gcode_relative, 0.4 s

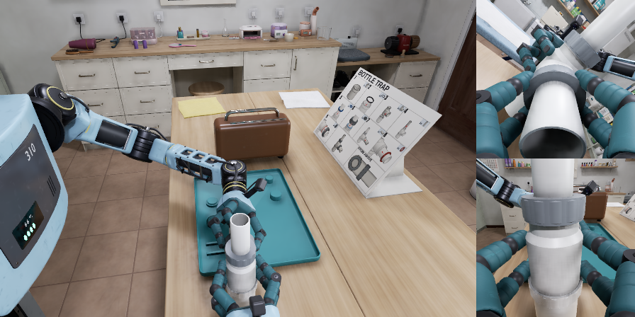R 452 -82 140, -2 100 0, 100 2 0, 46, tips 19 -32 131, 19 30 130, -19 30 131, -19 -32 131. L 456 -18 138, -9 -100 0, -72 7 69, 36, tips 21 25 130, 19 -27 131, -19 -26 130, -19 26 130. Base. Camera 398 -419 608, 12 83 -55, 99 -15 -1

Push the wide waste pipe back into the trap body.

T1 G91 G1 X0.0 Y0.0 Z0.0 A0.0 B0.0 C0.0 S31.2
T2 G91 G1 X0.3 Y0.3 Z0.6 A0.2 B-1.2 C-0.3 S23.8
T2 M100 (thumb) -0.4 2.3 2.1
T2 M100 (index) 0.0 -3.7 2.7
T2 M100 (middle) 0.0 -3.7 3.4
T2 M100 (ring) -1.0 3.3 3.8
